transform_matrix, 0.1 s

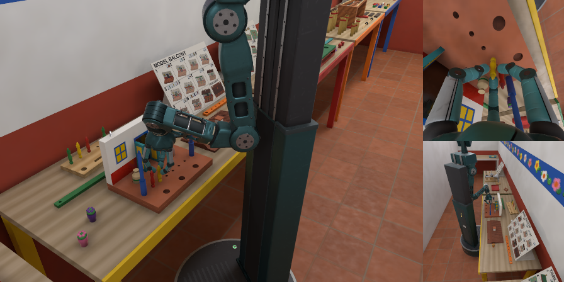R 254 -121 84, 12 -1 -99, 48 87 5, 19, tips 0 -18 152, 15 9 152, -15 9 152. Base. Camera 424 821 774, -30 -79 -53, -94 35 0
matrix: -0.867 0.483 0.118 0.254 0.486 0.874 -0.007 -0.121 -0.106 0.052 -0.993 0.084; gripper: 0.019; thumb: 0.000 -0.018 0.152; index: 0.015 0.009 0.152; middle: -0.015 0.009 0.152
base: 0.000 0.000 0.000

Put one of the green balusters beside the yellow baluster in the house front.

matrix: -0.867 0.483 0.118 0.254 0.486 0.874 -0.007 -0.121 -0.107 0.052 -0.993 0.088; index: 0.016 0.009 0.152
